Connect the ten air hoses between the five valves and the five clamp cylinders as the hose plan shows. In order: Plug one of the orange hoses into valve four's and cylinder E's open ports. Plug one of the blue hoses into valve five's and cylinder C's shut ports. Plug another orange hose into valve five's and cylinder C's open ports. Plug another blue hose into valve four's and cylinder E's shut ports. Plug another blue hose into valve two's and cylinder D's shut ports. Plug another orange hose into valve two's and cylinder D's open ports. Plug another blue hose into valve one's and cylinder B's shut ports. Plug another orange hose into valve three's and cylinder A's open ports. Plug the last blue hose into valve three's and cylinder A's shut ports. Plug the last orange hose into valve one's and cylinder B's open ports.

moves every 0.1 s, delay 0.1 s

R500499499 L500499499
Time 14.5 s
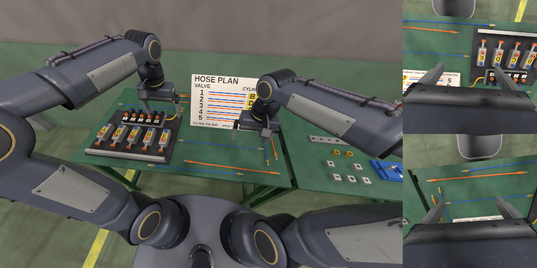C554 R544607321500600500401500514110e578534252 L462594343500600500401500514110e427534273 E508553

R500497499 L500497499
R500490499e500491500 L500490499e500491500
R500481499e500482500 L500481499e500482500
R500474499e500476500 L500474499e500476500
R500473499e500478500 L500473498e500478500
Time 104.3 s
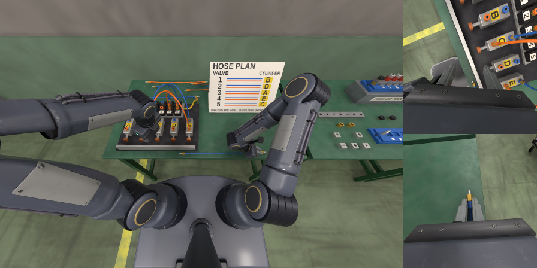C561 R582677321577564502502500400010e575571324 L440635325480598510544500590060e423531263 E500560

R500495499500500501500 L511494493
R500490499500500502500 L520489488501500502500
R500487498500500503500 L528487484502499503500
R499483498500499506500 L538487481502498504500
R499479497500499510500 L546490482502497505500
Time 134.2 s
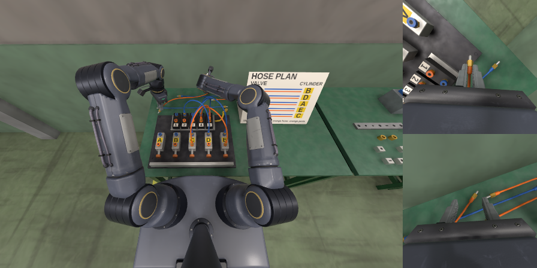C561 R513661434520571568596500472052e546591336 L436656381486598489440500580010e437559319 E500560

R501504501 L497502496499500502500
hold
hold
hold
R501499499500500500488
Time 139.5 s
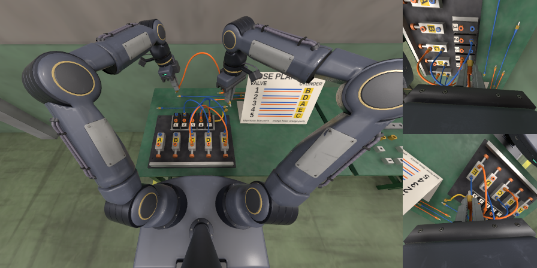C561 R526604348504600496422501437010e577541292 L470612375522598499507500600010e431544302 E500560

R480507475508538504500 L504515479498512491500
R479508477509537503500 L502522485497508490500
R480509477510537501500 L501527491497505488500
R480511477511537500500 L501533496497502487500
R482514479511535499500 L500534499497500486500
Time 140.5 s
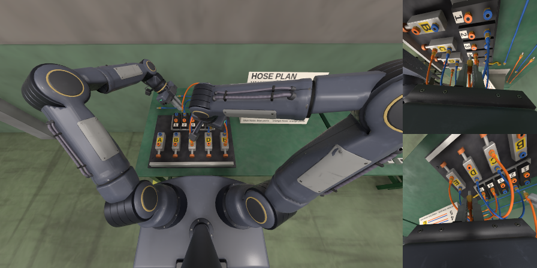C561 R509621327517593533411500546010e565534283 L472638367556581485525500597010e417555309 E500560

R499548497516501492500 L500519499499500495500
R500542498513500493500 L501516499499500497500
R500536499510500495500 L501514499499500498500
R501527499506500497500 L501511499500500498500
R501519499504500498500 L501509499
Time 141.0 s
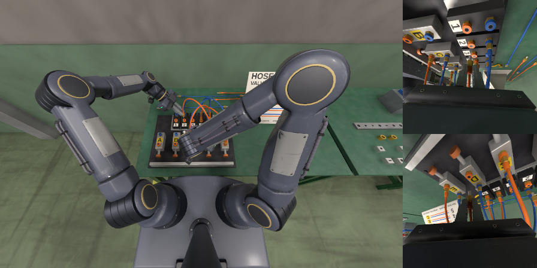C561 R508645326531578554413500549010e541540299 L473648366563576483526500597010e413562313 E500560

R501512499 L501506498500500499500
R501507499 L500504499
R501503499501500500500 L501502499
L501500499
hold
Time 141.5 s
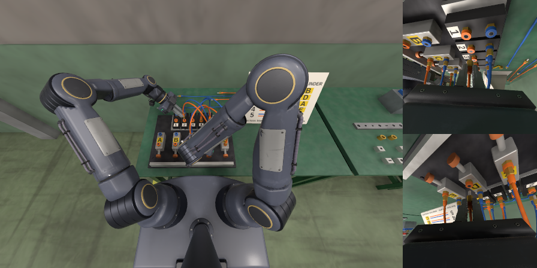C561 R508651326533575557413500549010e534544302 L472651366564575483526500597010e412565314 E500560

hold
hold
R501500499
R502500499 L502499500
hold
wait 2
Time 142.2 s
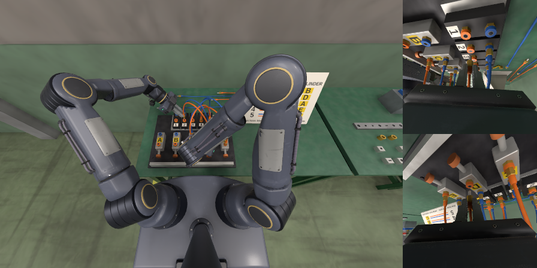C561 R508652326533575558413500549010e534544302 L473651367564575483526500597010e412565315 E500560

R500502500 L500501499
R500505500 L499504499500500499500
R500508500 L499507499
R500510500 L500508499
R500511499 L501510499
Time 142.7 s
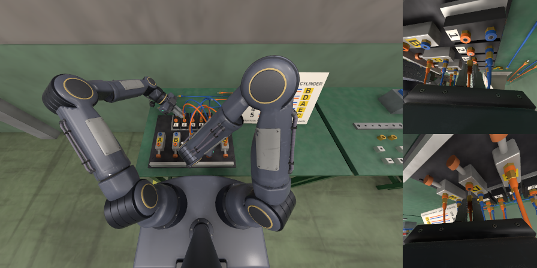C561 R508654327533575558413500550010e532545304 L472653367565574483526500597010e412566315 E500560

R501511499 L500512499
R501513499 L500513499
R501514499499500501500 L500516499
R501513499 L500515499
R501510500 L500516499
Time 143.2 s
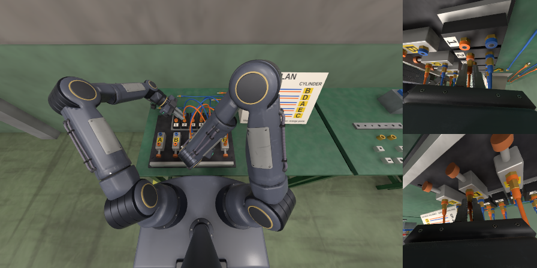C561 R508659327533574559413499549010e527549307 L472658367566573483526499597010e411569318 E500560

hold
hold
hold
R501505500497500501514 L500506499500499503514
R501502500 L500502499
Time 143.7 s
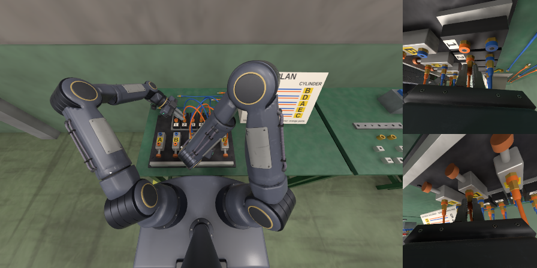C561 R508659328533573559413499550010e526549308 L472659368566573483526499597010e411571319 E500560

R502501500 L500501499
R501500499
R500497497498500502500 L499496499501500503500
R498492494496500503500 L496491500502500504500
R497486491494500504500 L493485501502500507500
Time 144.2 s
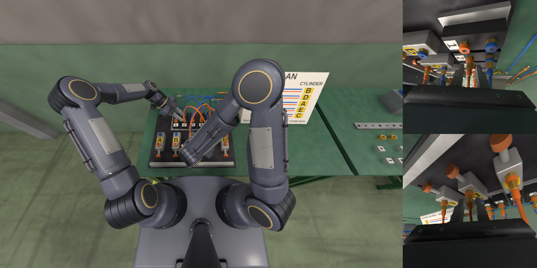C561 R508658326532576556413500550024e529548306 L472658367564575483525500597024e411569317 E500560

R496479490491500505500 L491479501503500510500e514476490
R497469489487500507500 L492470501504501514500
R498459490484500509500e560480477 L492459500505500518500
R499449492482500511500e565483471 L496449499505500522500
R501443495480500512500 L499444498506500524500
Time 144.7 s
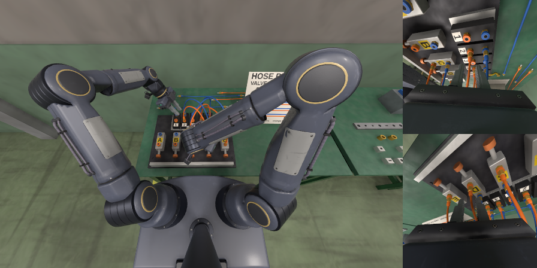C561 R506643322522589539413500550024e548539298 L467643367545589489525500597024e419556310 E500560

R505441498479499512500 L498446502507500525500
R510445500480497511500 L492453507507500527500
R519456504483494509500 L482463515507499530500
R529469507486491506525 L473476523508499533518
R540487509490487503500 L465494531508498533500
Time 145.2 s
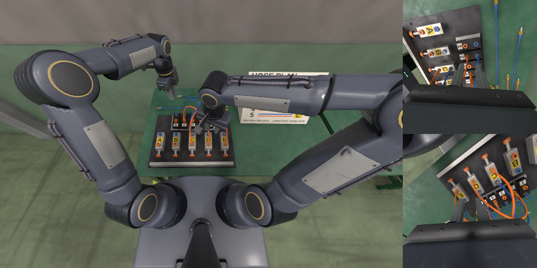C561 R511617322503600508410499544024e572535281 L462619372498600501524500597024e433542301 E500560

R549500512494482502500 L460509537508497533500
R556513514497478501500 L462525538506495530500
R559522517499475500500 L467536537505494527500
R557528519499472499500 L476546534504492522500
R556532520499468499500 L481554531503491519500
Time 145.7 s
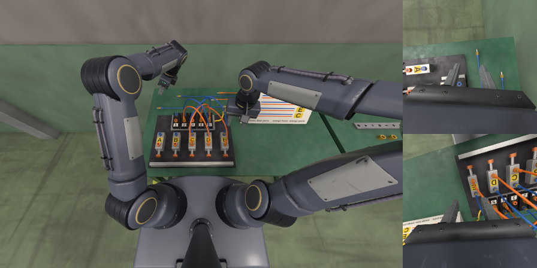C561 R538621330499600500400499510049e580535270 L444628391448585509516500599042e449551313 E500560

R552536522498465499500e518514522 L487557525502491517500
R550539524497462499500e523520531 L489558520501492515500
R545539525497463498500e523524533 L491553514501495512500
R543539524498463498500e522526532 L490548508501496510500
R537534520498468497500e519525528 L490537503500498507500
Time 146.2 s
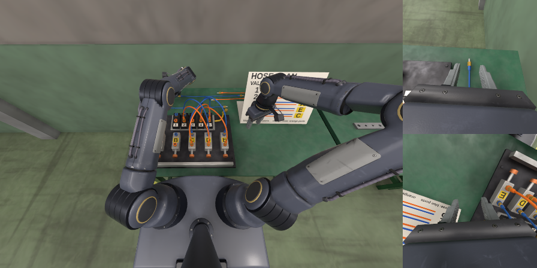C561 R564640342502600495414499450049e589542280 L438655402427568502503500600042e463579330 E500560

R530527517499473498500 L492528500500499504500
R519518512500481498500 L494517499
R512512508500488498500 L495510499
R505505504500494499500 L497504499
hold
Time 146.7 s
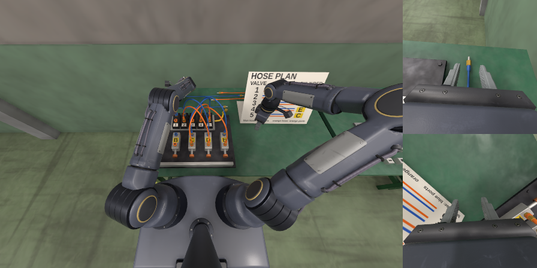C561 R576652349507600494438500422049e596551290 L435666402423564501501500600042e464591334 E500560

hold
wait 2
L499500499
R498499499 L498500499
hold
R498499499 L498499498
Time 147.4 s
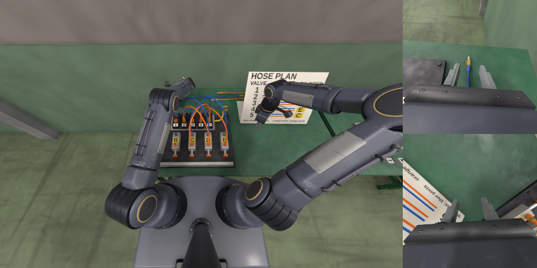C561 R576652349507600495438500421049e596552290 L435667402423564501501500600042e464591334 E500560

hold
L499499499
L499500499500500500480
L497503499
L494506499500499500500
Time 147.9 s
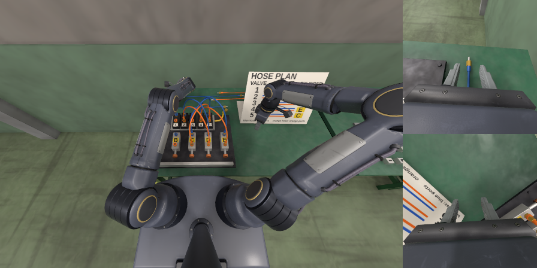C561 R576652349507600495438500421049e596552290 L434667402423564501501500600042e464591334 E500560

L490512499500498500500
L488516498500497500500
L490518498
L493514499501499500500
L496510499
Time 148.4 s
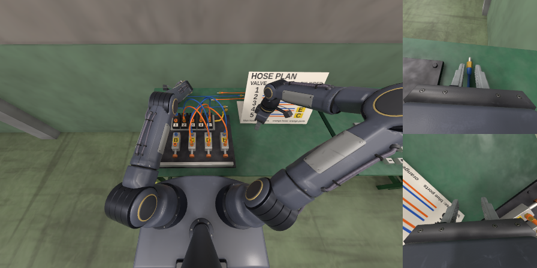C561 R576652349507600495438500421049e596552290 L430674402423564498498500600022e462597336 E500560

L497506499
L499503499
hold
hold
L499499499500500500478
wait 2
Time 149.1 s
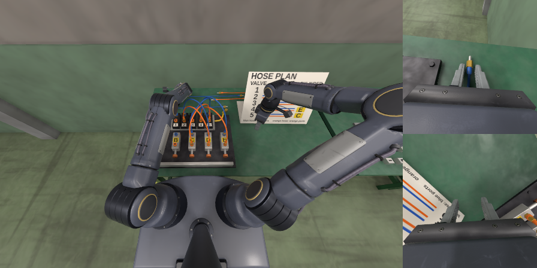C561 R576652349507600495438500421049e596552290 L429677402423564498498500600022e462599336 E500560

hold
hold
hold
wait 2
R495496503500499499500 L500498498
R491493509499498498500 L500496498
